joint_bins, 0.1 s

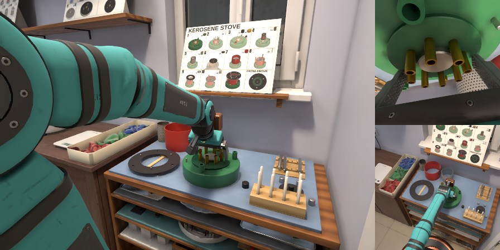R joints -16 -20 130 -2 38 4, 532 132 97, 51 12 -85, -24 97 0, 110. Camera -87 -268 449, 73 61 -31, 63 -78 -3

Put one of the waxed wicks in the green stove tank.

128 127 128 128 129 128 255
